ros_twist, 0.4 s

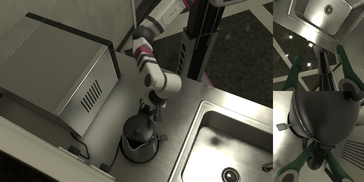R 405 -558 168, 3 -52 -85, -56 -72 42, 3. L 522 -60 317, 0 0 -100, 0 -100 0, 100. Camera 722 -619 962, -48 8 -88, 30 95 -8

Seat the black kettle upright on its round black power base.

right_twist: {linear: {x: -0.004, y: 0.004, z: 0.000}, angular: {x: 0.03, y: 0.00, z: -0.19}}
right_gripper: {position: 0.000}
left_twist: {linear: {x: 0.000, y: -0.001, z: 0.000}, angular: {x: 0.00, y: 0.00, z: 0.00}}
left_gripper: {position: 0.100}
